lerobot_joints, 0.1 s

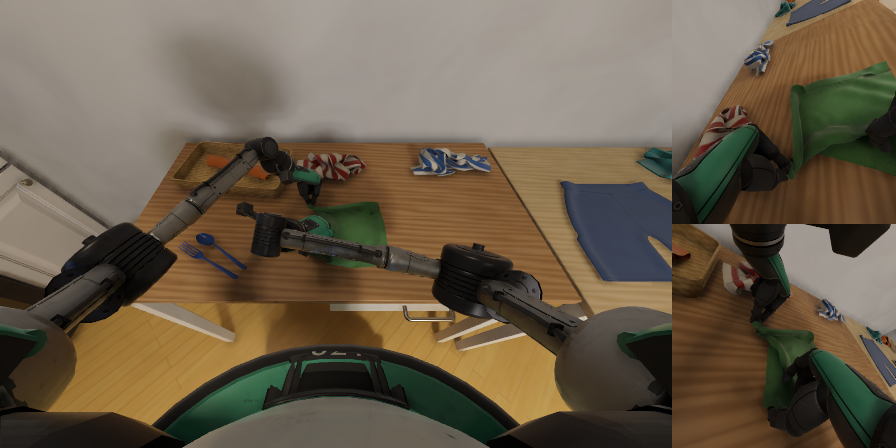R joints 46 3 -79 92 8 -112 109, 393 60 862, 1 -1 -100, 79 -61 1, 27, tips 15 18 125, 15 76 125, 7 43 75, -10 40 66, -22 39 59. L joints 49 22 -48 65 70 -67 -34, 543 75 852, -17 0 -98, -49 87 9, 0, tips 6 -44 124, 18 -47 124, 6 -45 62, -10 -43 56, -22 -42 51. Torso joints 329. Base. Head 0 52. Camera 95 0 1375, 58 0 -82, 0 -100 0
{"right_j1.pos": 45.8, "right_j2.pos": 3.2, "right_j3.pos": -79.0, "right_j4.pos": 91.8, "right_j5.pos": 7.7, "right_j6.pos": -112.2, "right_j7.pos": 109.2, "right_grip.pos": 28, "right_thumb_x.pos": 15.2, "right_thumb_y.pos": 17.9, "right_thumb_z.pos": 124.5, "right_index_x.pos": 14.8, "right_index_y.pos": 75.9, "right_index_z.pos": 125.4, "right_middle_x.pos": 6.5, "right_middle_y.pos": 43.1, "right_middle_z.pos": 74.6, "right_ring_x.pos": -9.9, "right_ring_y.pos": 40.3, "right_ring_z.pos": 66.0, "right_little_x.pos": -21.6, "right_little_y.pos": 38.7, "right_little_z.pos": 59.3, "left_j1.pos": 48.8, "left_j2.pos": 21.7, "left_j3.pos": -47.7, "left_j4.pos": 65.3, "left_j5.pos": 69.6, "left_j6.pos": -67.3, "left_j7.pos": -34.1, "left_grip.pos": 0, "left_thumb_x.pos": 6.1, "left_thumb_y.pos": -44.1, "left_thumb_z.pos": 123.7, "left_index_x.pos": 17.6, "left_index_y.pos": -46.7, "left_index_z.pos": 124.2, "left_middle_x.pos": 6.3, "left_middle_y.pos": -45.4, "left_middle_z.pos": 62.4, "left_ring_x.pos": -9.8, "left_ring_y.pos": -43.1, "left_ring_z.pos": 56.0, "left_little_x.pos": -21.8, "left_little_y.pos": -41.8, "left_little_z.pos": 50.7, "t1.pos": 328.9, "forward.pos": 0.0, "left.pos": 0.0, "turn_left.pos": 0.0, "pan.pos": -0.1, "tilt.pos": 51.9}

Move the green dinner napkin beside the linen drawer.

{"right_j1.pos": 45.1, "right_j2.pos": 1.7, "right_j3.pos": -78.7, "right_j4.pos": 89.3, "right_j5.pos": 7.1, "right_j6.pos": -112.5, "right_j7.pos": 111.0, "right_grip.pos": 28, "right_thumb_x.pos": 15.3, "right_thumb_y.pos": 17.7, "right_thumb_z.pos": 124.5, "right_index_x.pos": 14.8, "right_index_y.pos": 76.0, "right_index_z.pos": 125.4, "right_middle_x.pos": 6.5, "right_middle_y.pos": 43.1, "right_middle_z.pos": 74.6, "right_ring_x.pos": -9.9, "right_ring_y.pos": 40.4, "right_ring_z.pos": 65.7, "right_little_x.pos": -21.0, "right_little_y.pos": 39.5, "right_little_z.pos": 58.6, "left_j1.pos": 48.8, "left_j2.pos": 21.7, "left_j3.pos": -47.7, "left_j4.pos": 65.4, "left_j5.pos": 69.6, "left_j6.pos": -67.3, "left_j7.pos": -34.0, "left_grip.pos": 0, "left_thumb_x.pos": 16.7, "left_thumb_y.pos": -63.0, "left_thumb_z.pos": 117.2, "left_index_x.pos": 20.9, "left_index_y.pos": -31.1, "left_index_z.pos": 116.5, "left_middle_x.pos": 6.3, "left_middle_y.pos": -44.5, "left_middle_z.pos": 63.1, "left_ring_x.pos": -9.9, "left_ring_y.pos": -43.3, "left_ring_z.pos": 55.9, "left_little_x.pos": -21.5, "left_little_y.pos": -41.9, "left_little_z.pos": 50.6, "t1.pos": 328.9, "forward.pos": 0.0, "left.pos": 0.0, "turn_left.pos": 0.0, "pan.pos": 0.0, "tilt.pos": 51.9}
